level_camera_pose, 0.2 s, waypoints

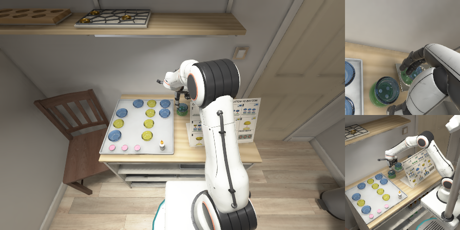R 74 700 706, 4 100 -2, 59 -1 81, 97, tips 22 7 176, 34 126 178, 9 126 178, -14 57 94, -31 56 84. Base. Head 0 50. Camera 828, 0 77 64, 100 0 0
R518675426504600498559499581097t500500500i500500500m500500500r500500500l500500500 B500500500 E500500

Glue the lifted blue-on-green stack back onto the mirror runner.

R519678428501600499563500578097r500501499
